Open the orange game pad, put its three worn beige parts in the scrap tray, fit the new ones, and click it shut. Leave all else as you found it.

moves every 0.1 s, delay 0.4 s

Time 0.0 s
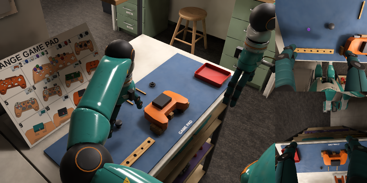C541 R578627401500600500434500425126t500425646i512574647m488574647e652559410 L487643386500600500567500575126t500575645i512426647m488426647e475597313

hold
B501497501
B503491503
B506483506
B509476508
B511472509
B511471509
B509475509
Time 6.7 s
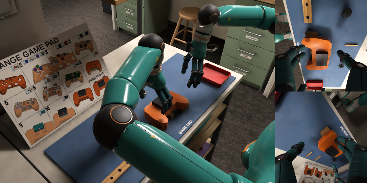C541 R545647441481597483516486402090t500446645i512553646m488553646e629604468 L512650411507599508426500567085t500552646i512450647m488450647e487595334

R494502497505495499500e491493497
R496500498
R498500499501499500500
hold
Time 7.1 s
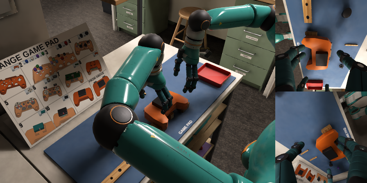C541 R539649438486599492530496405090t500446645i512553646m488553646e619600466 L512650411507599508426500567085t500552646i512450647m488450647e487595334

hold
R500500499 L501500501
R495502494 L504500504
R490504489 L508501509500499500500
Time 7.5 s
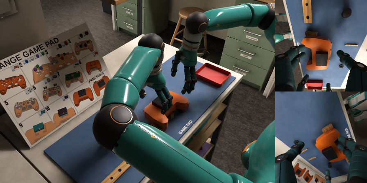C541 R538650438487599495533500406090t500446645i512553646m488553646e616598465 L511650411507599508426500567085t500552646i512450647m488450647e487595334

R487509486 L513504514
R486514485 L515508516
R491521489 L511513512
R497525495500499500500 L505518506
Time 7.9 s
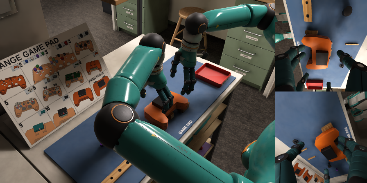C541 R536650436487599495533500406090t500446645i512553646m488553646e615598465 L513650412507599508426500567085t500552646i512450647m488450647e487595335

R499526498 L502520502
R499524499 L501520501
R499518499 L500515501500500500500
R499511500 L500509500
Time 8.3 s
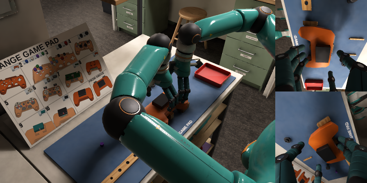C541 R532657431487599495534500406090t500446645i512553646m488553646e608601464 L518655418507599508425500566085t500552646i512450647m488450647e491596342

R500505500 L501504500
hold
R500500500
hold
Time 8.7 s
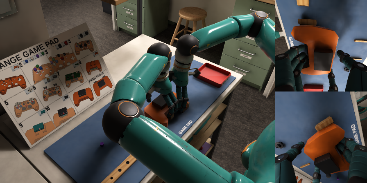C541 R531666430487599495534500406090t500446645i512553646m488553646e607605465 L518662418507599508425500566085t500552646i512450647m488450647e490600343

Rt500506500i500495500m500495500 Lt500494500i500503500m500503500
Ri500494500m500494500 Lt500493500i500504500m500504500
Lt500494500
Ri500494500m500494500 Lt500498500i500504500m500504500
Rt500497500i500495500m500494500 Lt500504500i500504500m500504500
R500500500i500495500 Li500504500m500504500
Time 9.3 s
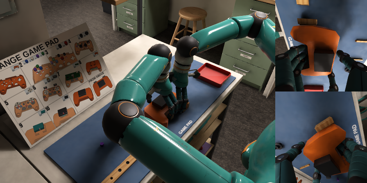C541 R531667430487599495534500406086t500448645i512551646m488551646e607606465 L519663418507599508425500566082t500549646i512451647m488451647e490601343

Rt500503500 Li500504500m500504500
Rt500518499i500487499m500487499 Li500505500m500505500
Rt500530497i500479498m500479498 Li500505500m500505500
Rt500532495i500476497m500475497 Li500505500m500505500
Rt500533494i500474496m500473496 Li500500499m500500499
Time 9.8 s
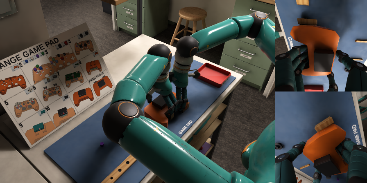C541 R531667430487599495534500406079t500449645i512545646m488545646e607606465 L518663418507599508425500566076t500549646i512456647m488456647e490601343

Lt500491500i500505499m500505499
Lt500480498i500513498m500513498
Lt500469495i500521496m500521496
Lt500470494i500523496m500523496
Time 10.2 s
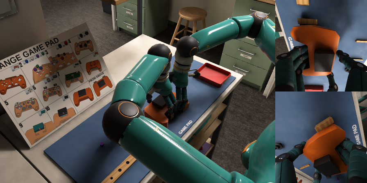C541 R531667430487599495534500406074t500452646i512542646m488544646e607606465 L519663418507599508425500566073t500550646i512460647m488460647e490601343

Lt500468493i500526495m500526495
hold
R499500499 L499499499
R498501499 L498499499
R498502499 L498499498
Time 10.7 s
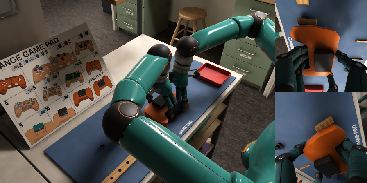C541 R531667430487599495534500406073t500453645i512542646m488544646e607606465 L519663418507599508425500566066t500544645i512461646m488461646e490601343

R498504499501500499500 L498500498
R498505499
R499507499501500499500
L498499499
L497498499
